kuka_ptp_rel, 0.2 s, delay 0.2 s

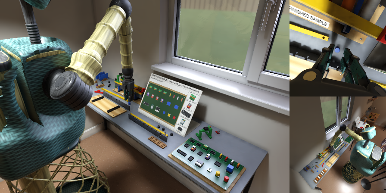R joints 127 -18 24 103 -22 -25 44, 641 116 787, 0 0 -100, 9 -100 0, 30. Torso joints 623. Base. Camera -218 -926 1515, 62 63 -47, 71 -71 -1

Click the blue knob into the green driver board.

PTP_REL {A1 -0.84, A2 -0.44, A3 -0.34, A4 -0.63, A5 0.00, A6 0.29, A7 0.06}
